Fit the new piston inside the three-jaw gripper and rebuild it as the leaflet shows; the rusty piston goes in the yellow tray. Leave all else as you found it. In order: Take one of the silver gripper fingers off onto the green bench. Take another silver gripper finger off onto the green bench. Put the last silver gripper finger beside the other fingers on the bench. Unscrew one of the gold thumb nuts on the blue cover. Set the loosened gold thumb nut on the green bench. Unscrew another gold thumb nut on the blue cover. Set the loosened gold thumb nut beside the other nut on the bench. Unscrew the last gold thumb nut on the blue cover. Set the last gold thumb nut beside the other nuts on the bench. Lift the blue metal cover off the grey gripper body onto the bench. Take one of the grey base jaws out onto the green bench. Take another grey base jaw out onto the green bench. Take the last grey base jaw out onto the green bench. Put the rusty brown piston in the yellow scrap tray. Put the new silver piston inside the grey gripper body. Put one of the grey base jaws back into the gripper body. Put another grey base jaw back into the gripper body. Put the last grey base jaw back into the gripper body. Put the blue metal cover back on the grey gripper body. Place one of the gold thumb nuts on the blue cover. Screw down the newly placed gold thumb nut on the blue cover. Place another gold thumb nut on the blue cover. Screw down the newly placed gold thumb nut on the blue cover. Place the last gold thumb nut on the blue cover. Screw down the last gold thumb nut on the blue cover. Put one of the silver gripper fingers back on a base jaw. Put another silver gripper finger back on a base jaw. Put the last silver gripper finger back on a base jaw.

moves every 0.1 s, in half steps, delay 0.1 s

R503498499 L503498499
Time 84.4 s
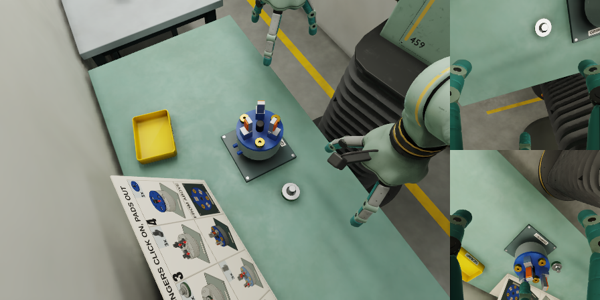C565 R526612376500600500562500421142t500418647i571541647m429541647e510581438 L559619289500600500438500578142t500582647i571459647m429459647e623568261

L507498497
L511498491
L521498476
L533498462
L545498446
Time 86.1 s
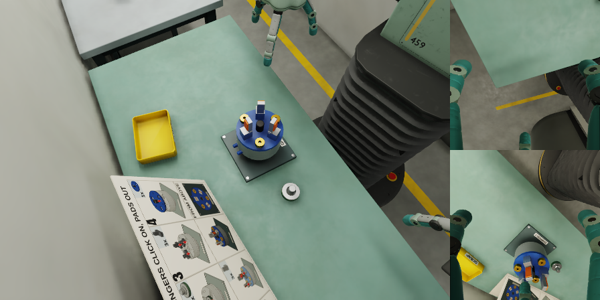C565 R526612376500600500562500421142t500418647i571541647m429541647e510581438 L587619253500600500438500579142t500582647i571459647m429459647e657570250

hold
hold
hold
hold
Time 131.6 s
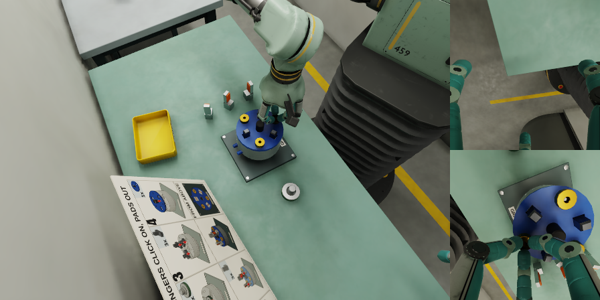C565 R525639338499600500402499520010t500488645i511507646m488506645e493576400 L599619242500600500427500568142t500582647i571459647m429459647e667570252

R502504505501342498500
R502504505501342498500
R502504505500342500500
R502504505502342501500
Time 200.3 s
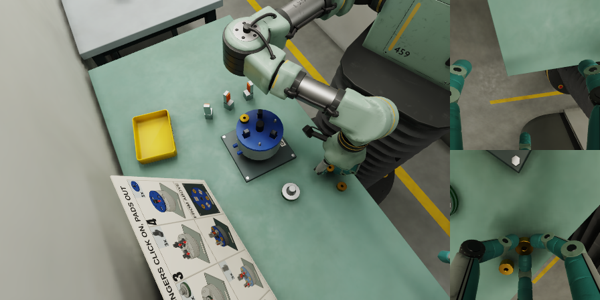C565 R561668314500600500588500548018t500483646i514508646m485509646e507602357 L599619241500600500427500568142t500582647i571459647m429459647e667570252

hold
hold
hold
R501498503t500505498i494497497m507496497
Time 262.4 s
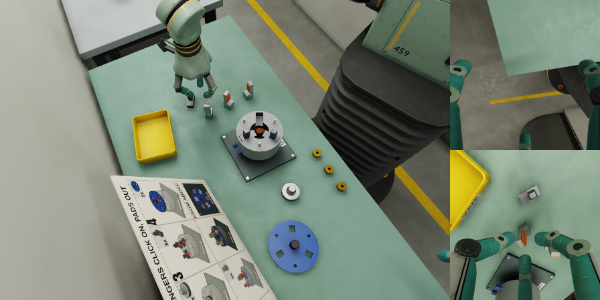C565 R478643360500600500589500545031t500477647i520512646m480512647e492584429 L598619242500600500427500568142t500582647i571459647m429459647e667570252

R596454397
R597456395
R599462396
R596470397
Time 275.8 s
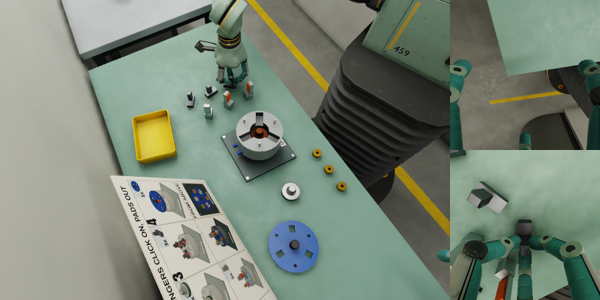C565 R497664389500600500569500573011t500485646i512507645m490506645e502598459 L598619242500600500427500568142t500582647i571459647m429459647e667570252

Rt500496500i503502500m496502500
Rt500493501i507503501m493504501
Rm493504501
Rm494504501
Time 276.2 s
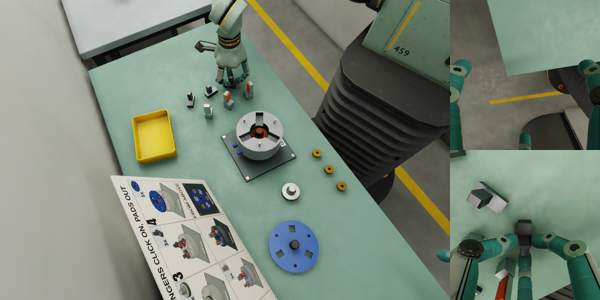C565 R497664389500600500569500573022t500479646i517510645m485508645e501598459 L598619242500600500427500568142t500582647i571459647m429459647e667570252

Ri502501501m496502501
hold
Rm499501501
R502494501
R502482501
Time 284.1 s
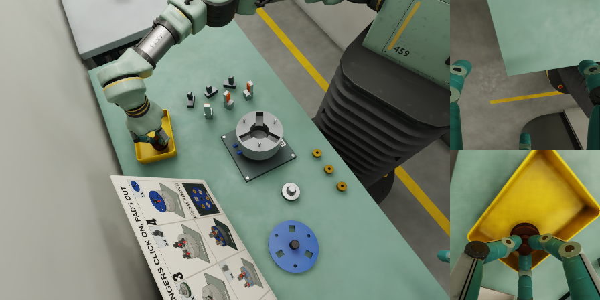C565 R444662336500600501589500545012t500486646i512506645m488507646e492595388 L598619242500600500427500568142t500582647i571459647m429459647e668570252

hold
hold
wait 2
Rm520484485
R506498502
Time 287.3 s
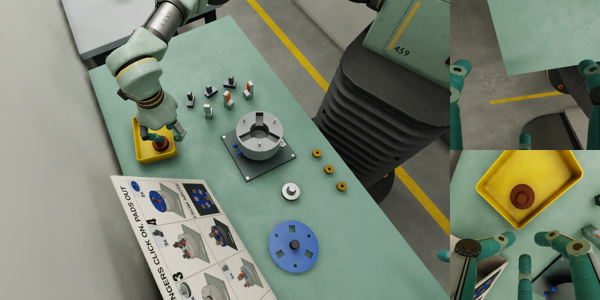C565 R459646330500600500584501554030t500477647i520511647m480511647e492584393 L599619242500600500427500568142t500582647i571459647m429459647e668570252

R633472447501478498500
R633478447501478498500
R635484448501478498500
R635488448500476500500
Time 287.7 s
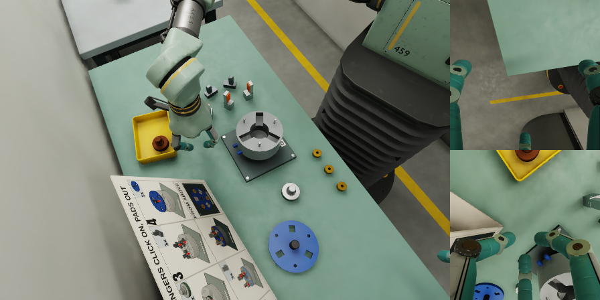C565 R481641321500600500576500566030t500477647i520511647m480511647e494579390 L599619242500600500427500568142t500582647i571459647m429459647e668570252

R635494448500476500500
R633498447498476499500
R633504447499478497500
R633510447501478498500
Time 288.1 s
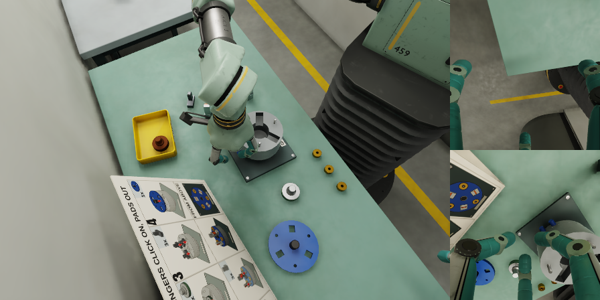C565 R500640313499600500568501574030t500477647i520511647m480511647e496578384 L599619242500600500427500568142t500582647i571459647m429459647e668570252

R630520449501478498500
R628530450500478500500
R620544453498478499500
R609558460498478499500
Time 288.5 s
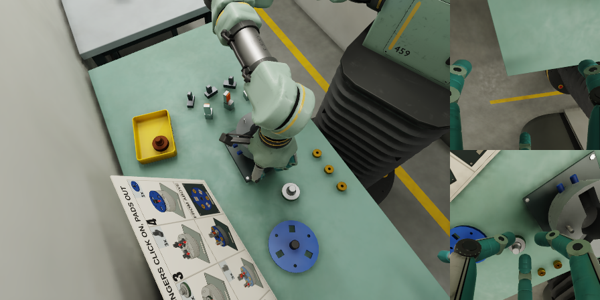C565 R520643305500600500558500581030t500477647i520511647m480511647e501579372 L599619241500600500427500568142t500582647i571459647m429459647e668570252

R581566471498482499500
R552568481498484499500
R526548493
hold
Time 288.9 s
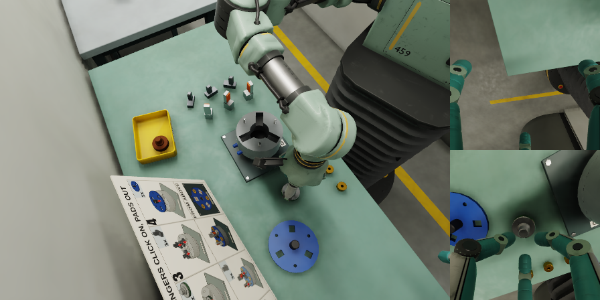C565 R535653299499600500549500587030t500477647i520511647m480511647e505585362 L599619241500600500427500568142t500582647i571459647m429459647e668570252

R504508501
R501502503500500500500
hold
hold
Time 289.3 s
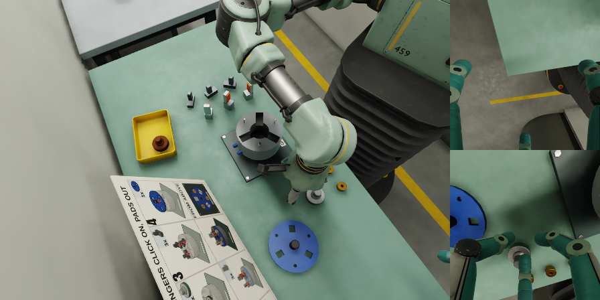C565 R536656298500600500547500588030t500477647i520511647m480511647e505587361 L599619242500600500427500568142t500582647i571459647m429459647e668570252

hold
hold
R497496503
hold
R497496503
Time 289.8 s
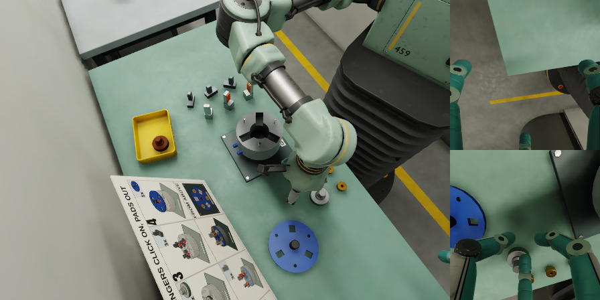C565 R536656298500600500547500588030t500477647i520511647m480511647e505587361 L599619241500600500427500568142t500582647i571459647m429459647e668570252

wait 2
R515494501
R535492498
R565488492
R585488489
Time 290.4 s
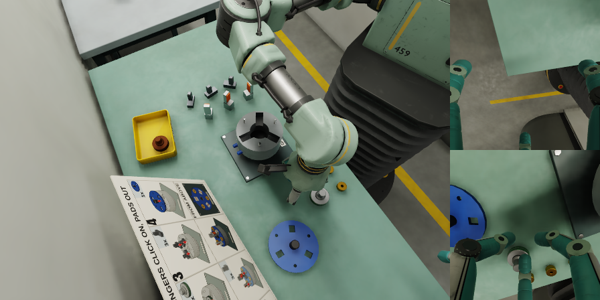C565 R538656298500600500548500588030t500477647i520511647m480511647e507587359 L599619241500600500427500568142t500582647i571459647m429459647e668570252

R588494488
R576504492
R548508497
hold
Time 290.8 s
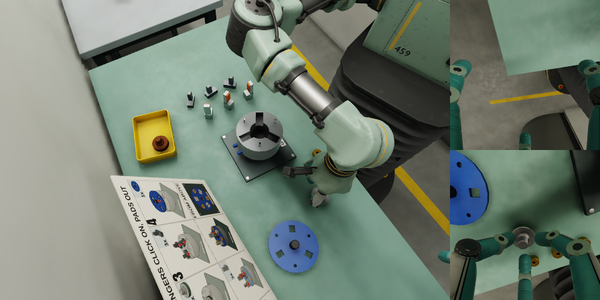C565 R550655296499600500547500588030t500477647i520511647m480511647e511587354 L599619241500600500427500568142t500582647i571459647m429459647e668570252

R510500502
hold
hold
hold
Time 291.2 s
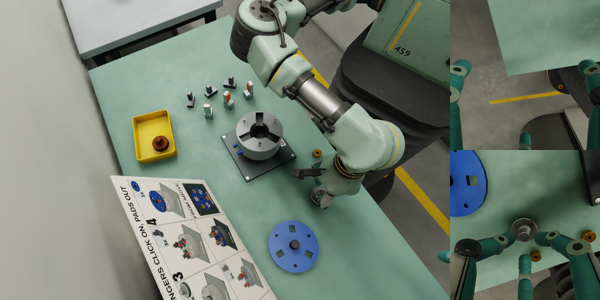C565 R553656296500600500548500588030t500477647i520511647m480511647e512588352 L599619241500600500427500568142t500582647i571459647m429459647e667570252

R499508502
R499518502
R499528502
R499534502
R499532504
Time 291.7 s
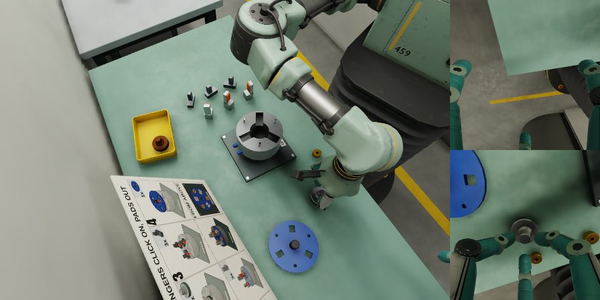C565 R553658295500600500548500588030t500477647i520511647m480511647e512589352 L599619241500600500427500568142t500582647i571459647m429459647e668570252

R499526504
R500516504
hold
hold
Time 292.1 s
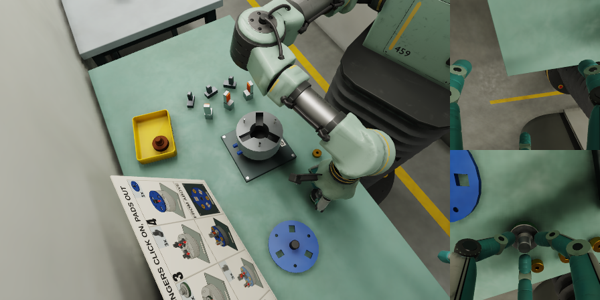C565 R553663295500600500547500588030t500477647i520511647m480511647e512592351 L599619241500600500427500568142t500582647i571459647m429459647e668570252

R499498502t500504500i496498500m504497500
Rt500505500m505497500
Rt500505500i496497500m505497500
Rt500505500i495497500m506497500
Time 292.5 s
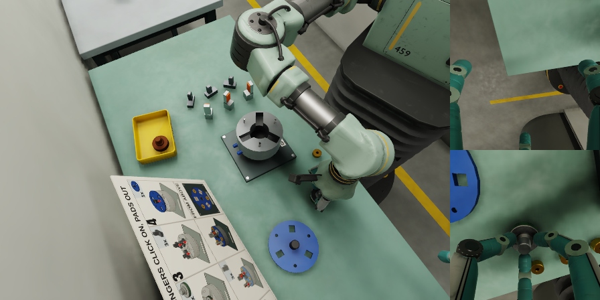C565 R553664295500600500547500588024t500480647i518510647m483510647e512593351 L599619241500600500427500568142t500582647i571459647m429459647e668570252

Rt500505500m506497500
Rt500505500i495497500m506497499
Rt500500499i495497500m501499499
Rt500507496i491495495m510494494
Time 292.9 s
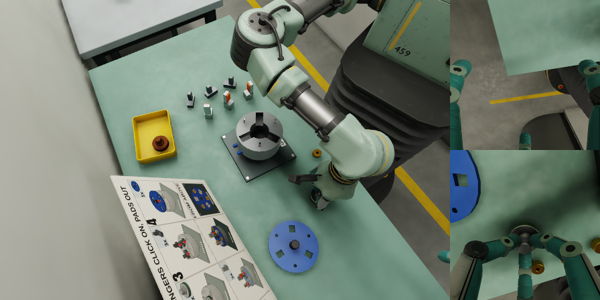C565 R553664295500600500547500588015t500484647i514508647m487508648e512593351 L599619241500600500427500568142t500582647i571459647m429459647e668570252

Rt500514493i483490489m519489488
Rt500515493i483491488
Ri484491490
hold
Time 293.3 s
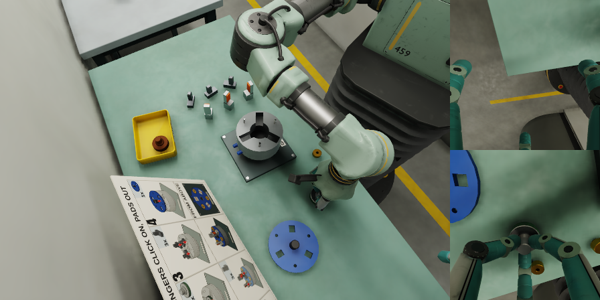C565 R553664295500600500548500588012t500485646i512507646m488507647e512593351 L599619241500600500427500568142t500582647i571459647m429459647e668570252

hold
R500484504
R497468507500504500500
R485446518500512500500
R470430534500520500500
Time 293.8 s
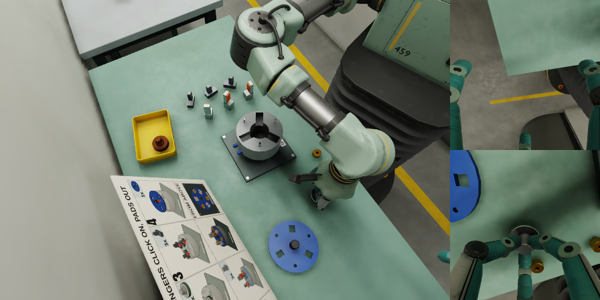C565 R553662296500600500548500588012t500485646i512507646m488507647e512592352 L599619241500600500427500568142t500582647i571459647m429459647e668570252

R451418550500526500500t500514493i483490489m519489488
R437412564500532500500t500516492i481488487m521488486
R427412575500534500500t500518490i479487485m523486484
R423414580501536498500t500519490i478487484m524486483
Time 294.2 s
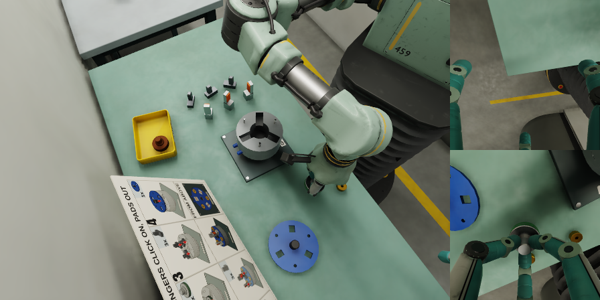C565 R545649303500600500560500580012t500486646i512507646m488507647e505582363 L599619241500600500427500568142t500582647i571459647m429459647e668570252

R419420585500536500500
R416426586500536500500
R413434589500536500500
R412442591500536500500
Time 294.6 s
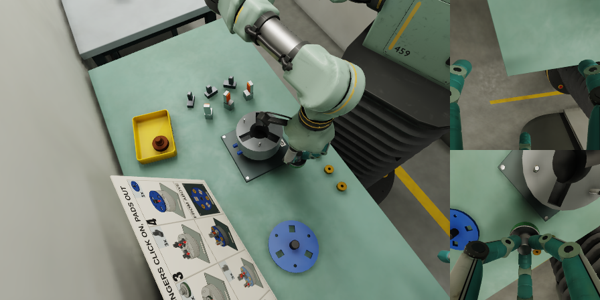C565 R534639314500600500573500568011t500486646i511507646m488507647e500577376 L599619241500600500427500568142t500582647i571459647m429459647e668570252

R412460593503536499500
R416482588502534501500
R436512568502528501500
R458532544500520500500
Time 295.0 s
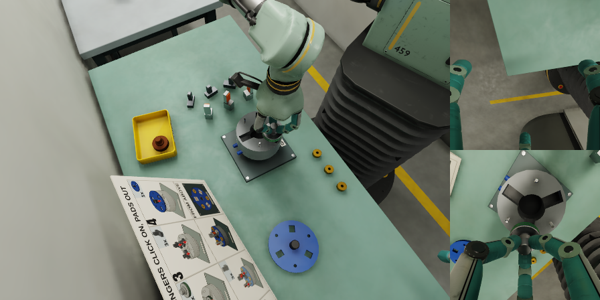C565 R520632328500600500585500553011t500486646i511507646m488507647e494574393 L599619242500600500427500568142t500582647i571459647m429459647e668570252

R481532523500512500500
hold
hold
hold
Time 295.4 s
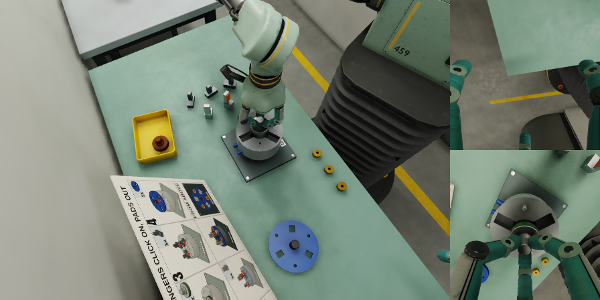C565 R514636333500600500589500545011t500486646i511507646m488507647e492578400 L598619242500600500427500568142t500582647i571459647m429459647e668570252

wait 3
R502498501
hold
hold
R504500501i479486484
R504502501501500503500
